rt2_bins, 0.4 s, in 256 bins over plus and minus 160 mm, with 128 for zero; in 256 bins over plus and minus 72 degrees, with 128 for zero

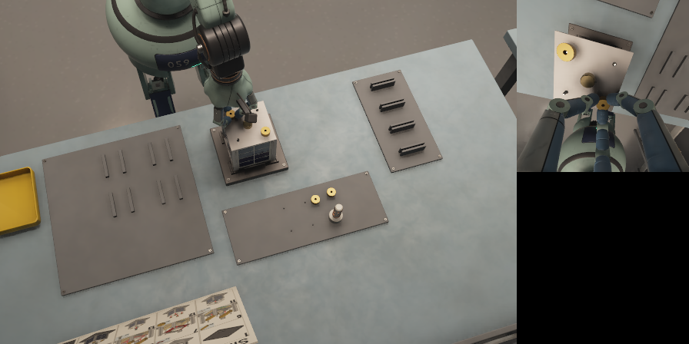R 352 53 132, 0 1 -100, -28 -96 -1, 14, tips 0 -15 146, 13 7 146, -13 7 146. Base. Camera 934 -64 1136, -39 12 -91, 29 96 0

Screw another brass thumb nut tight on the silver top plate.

0 128 128 128 127 128 49 255 128 128 128 128 128 128 128 128 128 128 128 128
